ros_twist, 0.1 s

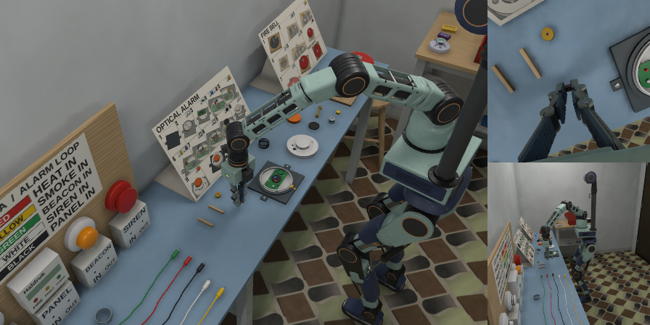R 436 472 852, 0 0 -100, -10 -100 0, 11. Base. Camera -194 1249 2046, 43 -55 -71, -79 -61 -1

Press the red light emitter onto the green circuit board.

twist: {linear: {x: -0.023, y: -0.081, z: 0.051}, angular: {x: 0.00, y: 0.00, z: -0.25}}
gripper: {position: 0.000}
cmd_vel: {linear: {x: 0.000, y: 0.000}, angular: {z: 0.00}}
